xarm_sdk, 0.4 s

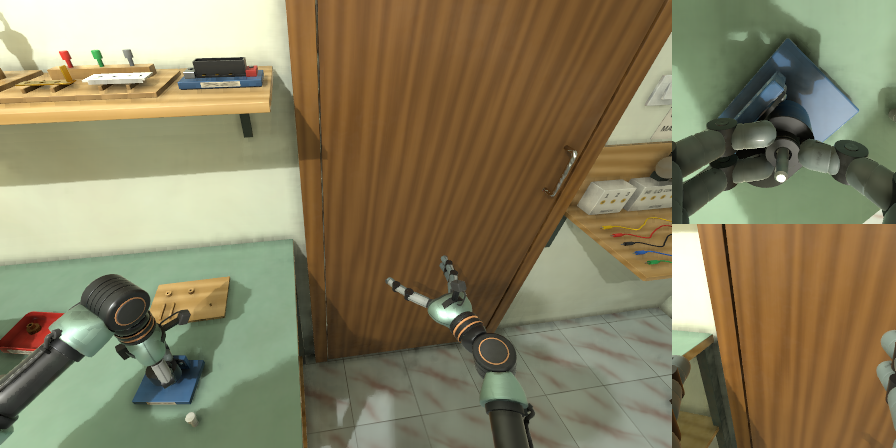R 652 -105 155, 86 50 -7, 50 -86 4, 126, tips 0 -75 146, 12 74 147, -12 74 147. L 384 411 67, 3 3 -100, -66 -75 -4, 13, tips 0 17 129, 12 -13 131, -12 -14 130. Base. Camera 137 15 699, 77 12 -63, 16 -99 0
right.set_servo_cartesian([651.7, -105.4, 154.6, 148.9, -85.1, 61.2])
right.set_gripper_position(850)
right.move_thumb(0.0, -74.9, 145.6)
right.move_index(11.5, 73.6, 146.7)
right.move_middle(-11.5, 73.6, 146.7)
left.set_servo_cartesian([384.1, 411.0, 67.1, -177.6, 0.1, -41.1])
left.set_gripper_position(89)
left.move_thumb(0.0, 17.0, 129.1)
left.move_index(11.5, -13.0, 130.6)
left.move_middle(-11.5, -13.6, 130.4)
base.move(0.0, 0.0, 0.0)

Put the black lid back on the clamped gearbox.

right.set_servo_cartesian([651.5, -105.6, 154.8, 149.1, -85.2, 61.0])
left.set_servo_cartesian([383.8, 411.2, 58.3, -177.6, 0.0, -41.1])
left.set_gripper_position(0)
left.move_thumb(0.0, 15.2, 128.7)
left.move_index(11.5, -11.2, 129.5)
left.move_middle(-11.5, -10.6, 128.8)
